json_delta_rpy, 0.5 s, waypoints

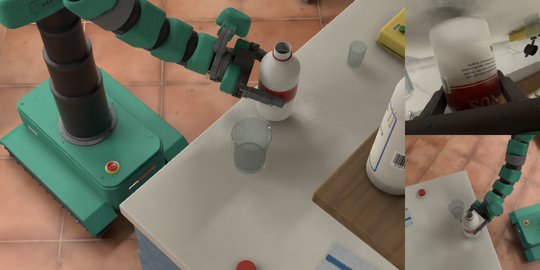R 703 85 116, 86 45 -23, -46 89 3, 79. Camera 1157 -602 1171, -39 38 -84, 72 70 -1

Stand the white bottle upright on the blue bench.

{"arm": {"position": {"x": 6.3, "y": 2.4, "z": -10.9}, "rotation": {"roll": -0.9, "pitch": -0.5, "yaw": -1.2}, "grip": 0.62}}
